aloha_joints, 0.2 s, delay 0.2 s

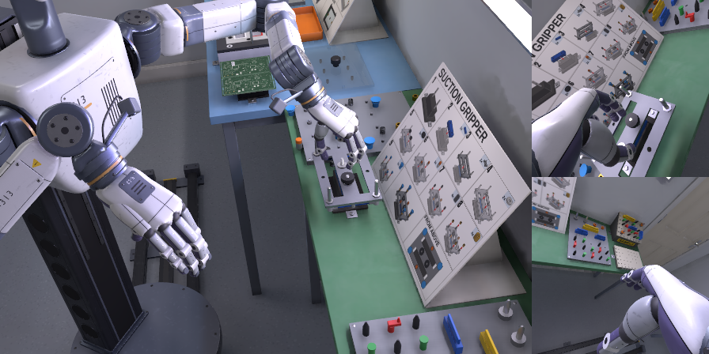R joints 89 63 -55 123 77 -99 54, 478 -262 1129, 0 0 -100, 100 0 0, 96, tips 15 -12 123, 21 106 124, 4 106 125, -13 107 122, -28 104 102. L joints 76 61 -78 120 52 -73 61, 539 231 936, 0 0 -100, -100 3 0, 45, tips 15 -17 125, 24 -77 126, 6 -77 126, -10 -40 66, -22 -39 60. Torso joints 656. Base. Camera 934 -709 1754, -40 65 -64, 89 45 -10
[1.326, 1.057, -1.366, 2.091, 0.907, -1.275, 1.064, 0.47, 0.015, -0.017, 0.125, 0.024, -0.077, 0.126, 0.006, -0.077, 0.126, -0.010, -0.040, 0.066, -0.022, -0.039, 0.060, 1.552, 1.103, -0.957, 2.148, 1.335, -1.727, 0.937, 1.00, 0.015, -0.012, 0.123, 0.021, 0.106, 0.124, 0.004, 0.106, 0.125, -0.013, 0.107, 0.122, -0.028, 0.104, 0.102, 0.656, 0.000, 0.000, 0.000]

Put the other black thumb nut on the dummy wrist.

[1.285, 1.090, -1.363, 2.240, 0.802, -1.516, 1.425, 0.46, 0.015, -0.016, 0.125, 0.023, -0.077, 0.126, 0.006, -0.077, 0.126, -0.010, -0.040, 0.066, -0.021, -0.039, 0.060, 1.553, 1.102, -0.957, 2.147, 1.335, -1.727, 0.937, 1.00, 0.015, -0.012, 0.123, 0.021, 0.106, 0.124, 0.004, 0.106, 0.125, -0.013, 0.107, 0.122, -0.028, 0.104, 0.102, 0.656, 0.000, 0.000, 0.000]
